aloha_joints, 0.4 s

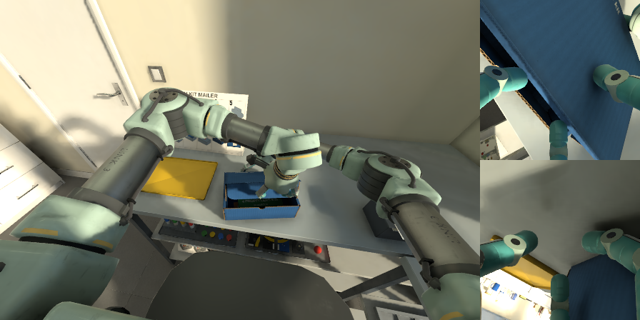R joints 81 13 -96 61 -78 61 8, 605 58 886, -1 63 -78, -99 -13 -10, 44, tips 0 -30 147, 26 15 146, -26 15 147. L joints 99 5 -95 111 -140 113 80, 449 -38 991, 36 7 -93, 91 19 37, 62, tips 0 40 147, 33 -21 146, -32 -20 146. Torso joints 365. Base. Head 9 42. Camera 110 13 1406, 73 12 -67, 16 -99 0
[1.730, 0.089, -1.661, 1.945, -2.439, 1.979, 1.404, 0.44, 0.000, 0.040, 0.147, 0.033, -0.021, 0.146, -0.032, -0.020, 0.146, 1.415, 0.235, -1.678, 1.060, -1.358, 1.067, 0.141, 0.31, 0.000, -0.030, 0.147, 0.026, 0.015, 0.146, -0.026, 0.015, 0.147, 0.365, 0.000, 0.000, 0.000, 0.166, 0.733]

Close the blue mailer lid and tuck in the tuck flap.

[1.733, 0.019, -1.776, 2.039, -2.612, 2.020, 1.562, 0.49, 0.000, 0.043, 0.147, 0.038, -0.020, 0.147, -0.039, -0.020, 0.147, 1.415, 0.239, -1.679, 1.069, -1.361, 1.060, 0.158, 0.32, 0.000, -0.030, 0.147, 0.027, 0.018, 0.147, -0.026, 0.015, 0.147, 0.365, 0.000, 0.000, 0.000, 0.165, 0.733]
